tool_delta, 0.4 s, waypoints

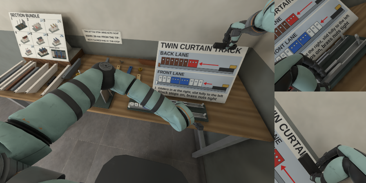R 363 238 429, 13 97 19, 11 -21 97, 11, tips 13 27 105, 18 51 105, 4 51 105. L 198 510 259, 15 99 5, -27 9 -96, 15, tips 12 -26 104, 18 -53 106, 4 -53 105. Base. Head 12 46. Camera 548, -2 78 62, 100 2 0

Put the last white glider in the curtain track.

R501498500500500500489t501511497i500494498m500495498 L504499493500500500501t500500500i500500500m500500501 B500500500 E501500
